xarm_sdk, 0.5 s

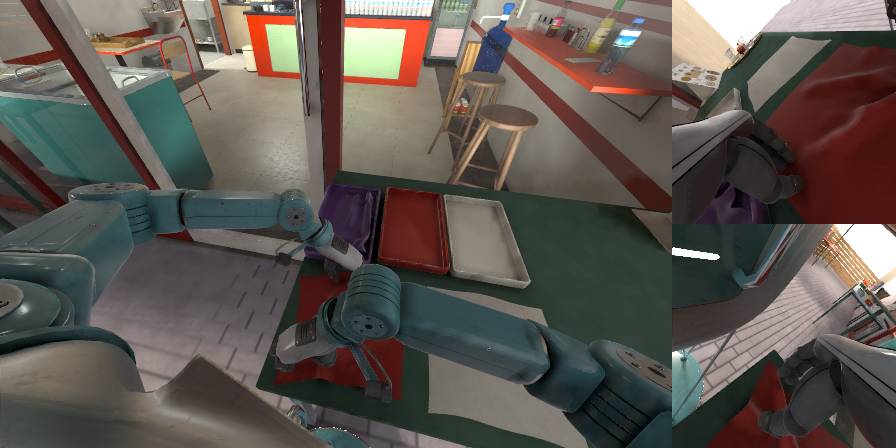R 231 140 53, 3 -5 -100, -47 88 -6, 50, tips 15 14 125, 21 79 125, 4 80 125. L 430 169 15, 0 0 -100, -28 96 0, 18, tips 15 -30 124, 21 -63 126, 5 -63 125. Base. Head 28 46. Camera 142 38 536, 61 33 -72, 47 -88 0
right.set_servo_cartesian([231.2, 139.5, 53.1, -176.5, 0.2, -151.8])
right.set_gripper_position(446)
right.move_thumb(15.0, 14.1, 124.5)
right.move_index(21.2, 79.4, 125.3)
right.move_middle(3.9, 79.6, 125.1)
left.set_servo_cartesian([429.7, 169.4, 15.3, 179.8, -0.1, -164.0])
left.set_gripper_position(163)
left.move_thumb(14.9, -29.7, 124.3)
left.move_index(21.2, -63.1, 125.8)
left.move_middle(4.6, -63.1, 125.2)
base.move(0.0, 0.0, 0.0)
head.move(28.0, 46.1)

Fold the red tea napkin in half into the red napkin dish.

right.set_servo_cartesian([248.6, 106.2, 53.0, -179.4, 0.3, -156.9])
right.set_gripper_position(448)
right.move_thumb(15.1, 14.8, 124.5)
right.move_index(21.6, 79.1, 125.3)
right.move_middle(4.0, 79.5, 125.2)
left.set_servo_cartesian([429.6, 170.3, 13.0, 179.5, -0.1, -164.0])
left.set_gripper_position(160)
left.move_thumb(14.4, -29.9, 124.4)
left.move_index(21.2, -63.0, 124.8)
left.move_middle(4.6, -63.2, 125.2)
base.move(0.0, -0.1, 0.0)
